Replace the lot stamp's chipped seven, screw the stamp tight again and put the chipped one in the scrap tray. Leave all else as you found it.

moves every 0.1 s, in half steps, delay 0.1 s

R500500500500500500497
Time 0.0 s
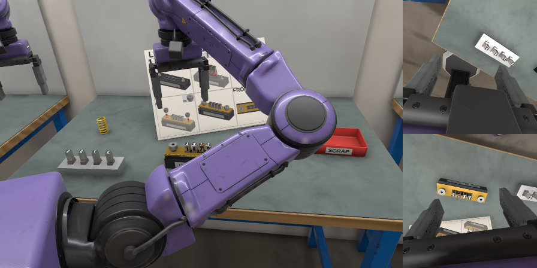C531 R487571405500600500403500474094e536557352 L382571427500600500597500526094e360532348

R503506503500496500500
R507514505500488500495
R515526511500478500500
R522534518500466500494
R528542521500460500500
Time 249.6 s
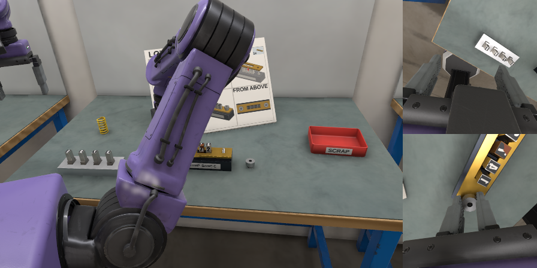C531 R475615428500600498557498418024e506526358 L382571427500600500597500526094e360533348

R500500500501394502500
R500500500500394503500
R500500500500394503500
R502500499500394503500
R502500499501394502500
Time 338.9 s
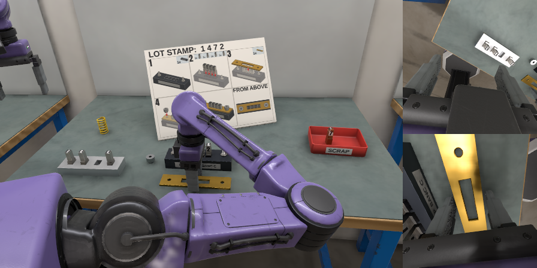C531 R490630404500600500487500401051e541596341 L382571427500600500597500526094e360533348

R500504500500500500490
R500502500500500500490
R500502500500500500490
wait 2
R500494500
R500482500
R500464500
R500448500500500497500
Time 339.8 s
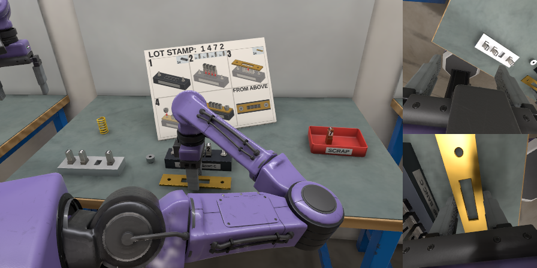C531 R490629404500600500487500401044e541595341 L383571427500600500597500526094e360533348

R500436503
R499434506
R500436513500502500500
R500442518
R500448526
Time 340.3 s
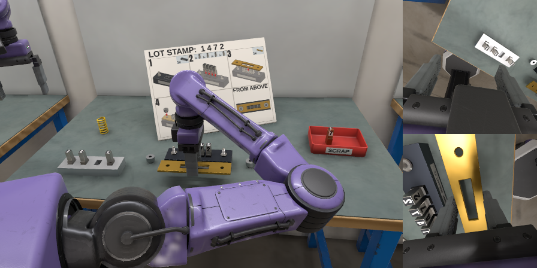C531 R491617406501600500486500401044e542589344 L383571427500600500597500526094e360533348

R501454533
R504462546
R507470556
R510480562
R509490565
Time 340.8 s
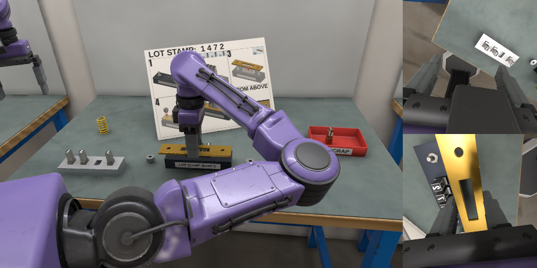C531 R491609414500600499486499401044e540579350 L383571427500600500597500526094e360533348

R510498562
R507504556
R505510540
R502510522
R501508507
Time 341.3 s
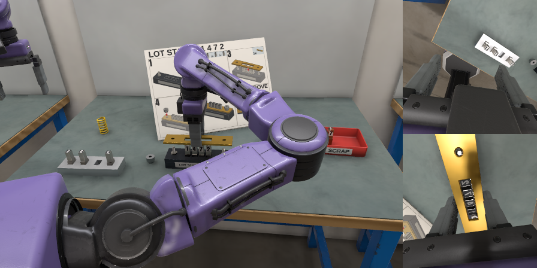C531 R493610425500600500486500401044e537571355 L383571427500600500597500526094e360533348

hold
hold
R500498500
hold
hold
R499498498
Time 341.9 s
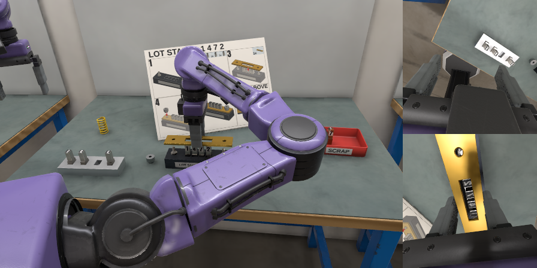C531 R493611426500600500486500401044e537570356 L383571427500600500597500526094e360533348

R495498497
R493500495
R493502495
R496502498501498502500
R499504498
R500504500
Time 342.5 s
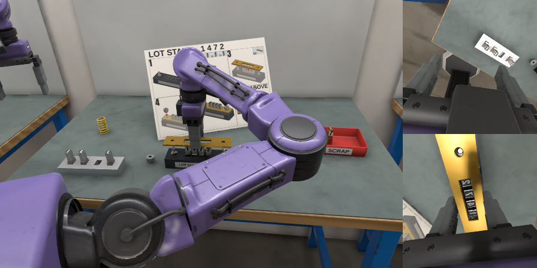C531 R492611425500600500486500401044e537571356 L383571427500600500597500526094e360533348

R499506498500500500500
R497508500
R497508500
R497510500
R499510498
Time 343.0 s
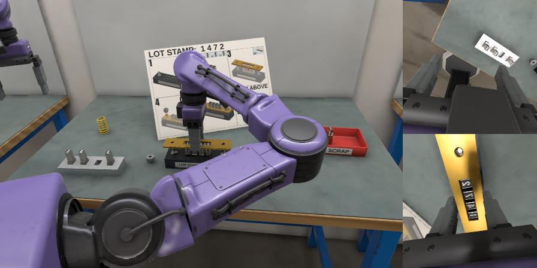C531 R492613425500600500486500401044e537571356 L383571427500600500597500526094e360533348

R500510497
R500508500
R500508500
R499506498
R500506497
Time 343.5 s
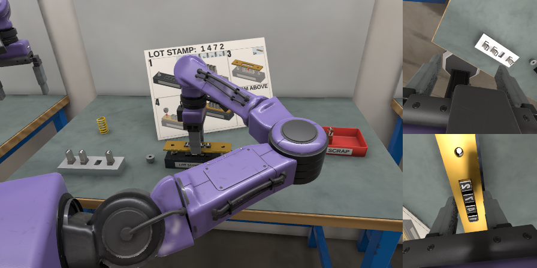C531 R492615425500600500486500401044e537572355 L383571427500600500597500526094e360533348

R499510498
R499512498
R499510498
R500508497
R500508497
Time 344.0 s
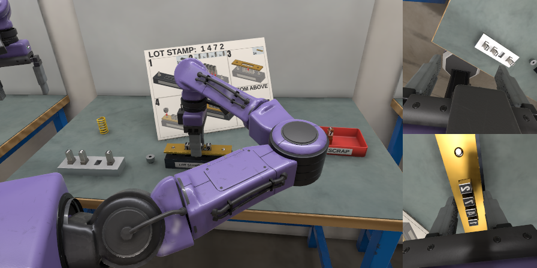C531 R492618425500600500487500401044e538573355 L383571427500600500597500526094e360533348

R499508498
R499506498
R499504498
R499504498
hold
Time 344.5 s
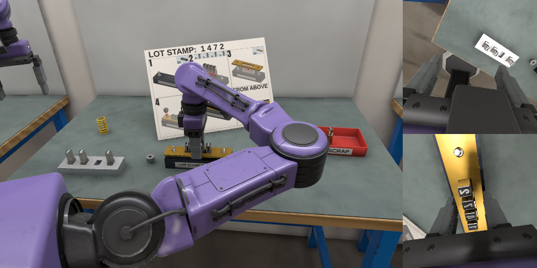C531 R492620425500600500487500401044e538574355 L383571427500600500597500526094e360533348

R499506498
hold
R500498500
hold
hold
hold
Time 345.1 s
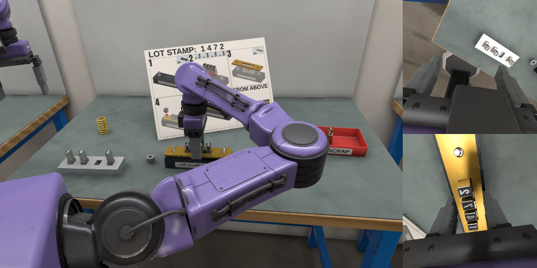C531 R492620425500600500487500401044e538574355 L383571427500600500597500526094e360533348

hold
hold
R499500498500500500514
R499500498500500500510
hold
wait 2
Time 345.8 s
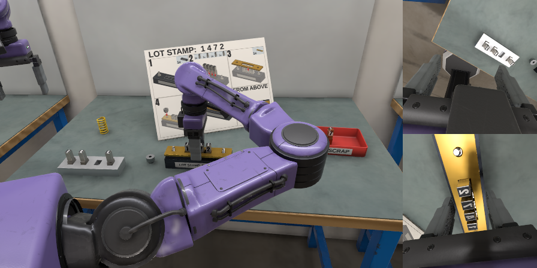C531 R492620425500600500487500401054e538574355 L383571427500600500597500526094e360533348

hold
R500482500
R500466500
R504450499
R514444499499496498503
R539450497499486498500
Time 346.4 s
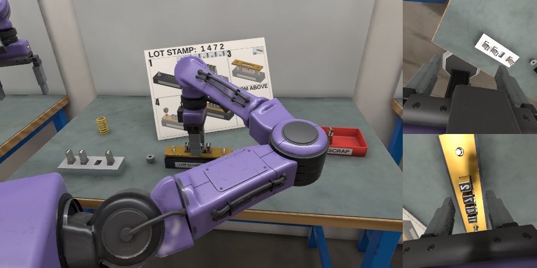C531 R493614425500600500487500401054e538573355 L383571427500600500597500526094e360533348

R566460495499474498492
R583474494500466500500
R586484491500462500490
R583496491500458500500
R578502491499456498500
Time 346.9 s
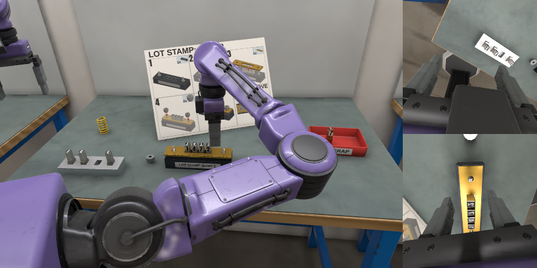C531 R506608424500600500506500400057e540577351 L383571427500600500597500526094e360533348

R574508489499456498493
R569510490500454497495
R564512489500454497500
R559518490502454499500
R553532492500456500500e505526478
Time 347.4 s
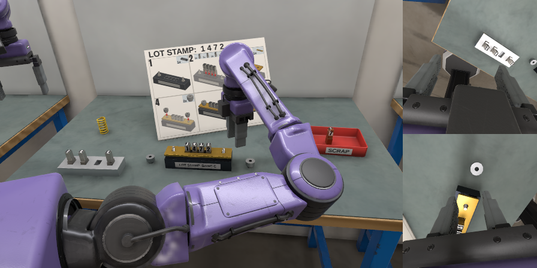C531 R520609422500600500537500407042e541585347 L383571427500600500597500526094e360533348

R547548495499460498496
R537554495499466498500
R527550496499476498500
R515534496500486500500
hold
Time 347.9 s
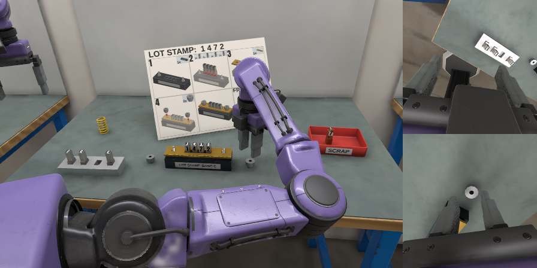C531 R529618420500600500558500419038e542590342 L383571427500600500597500526094e360533348

hold
hold
hold
R500506500
R500512500500498500503
R500520500
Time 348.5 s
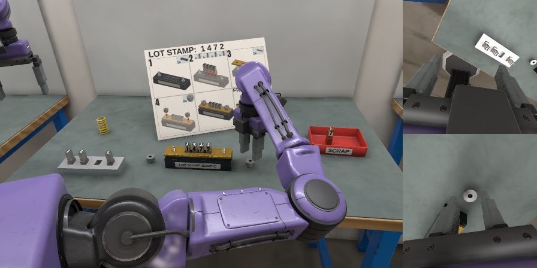C531 R529620420500600500560500420038e542592342 L383571427500600500597500526094e360533348

R500526500500498500493
R499530498
R497530500
R497526500
R499518498
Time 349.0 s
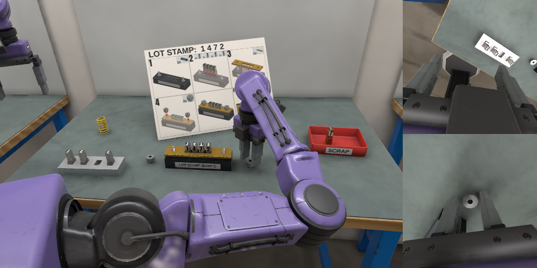C531 R529626420500600500560500420034e542594341 L383571427500600500597500526094e360533348

R499512498
hold
hold
hold
R500500500502500499466
hold
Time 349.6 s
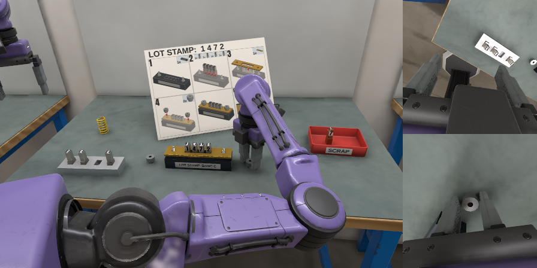C531 R529628420500600500560500420034e541595340 L383571427500600500597500526094e360533348

hold
hold
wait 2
R500490500498500501500
R499478498
R499464498498502501500
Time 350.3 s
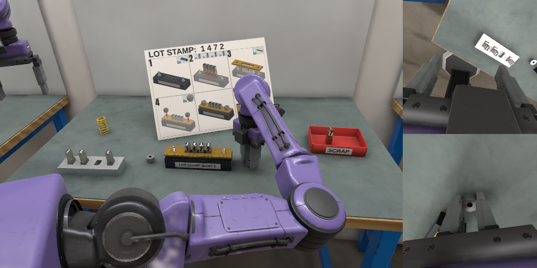C531 R529627420500600500560500420023e541595340 L383571427500600500597500526094e360533348

R499452498
R497444500
R491440502
R484444503
R475450505
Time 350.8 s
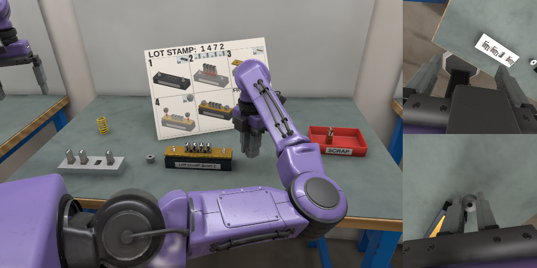C531 R528617420500600500560500420023e542591342 L383571427500600500597500526094e360533348

R463458505
R451466507
R441476507
R438488507
R437498508
